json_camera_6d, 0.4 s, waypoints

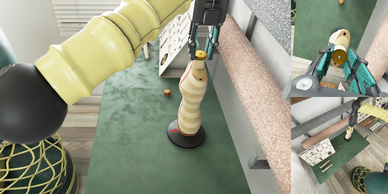R 153 -130 669, -1 75 66, 100 0 1, 34. Base. Camera 698, 1 -75 -66
{"arm": {"position": [0.153, -0.130, 0.669], "rotation": [-0.008, -0.665, 0.747, 1.000, 0.001, 0.012], "gripper": 0.034}, "base": [0.000, 0.000, 0.000]}

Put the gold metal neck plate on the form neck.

{"arm": {"position": [0.153, -0.129, 0.670], "rotation": [-0.008, -0.665, 0.747, 1.000, 0.001, 0.012], "gripper": 0.024}, "base": [0.000, 0.000, 0.000]}
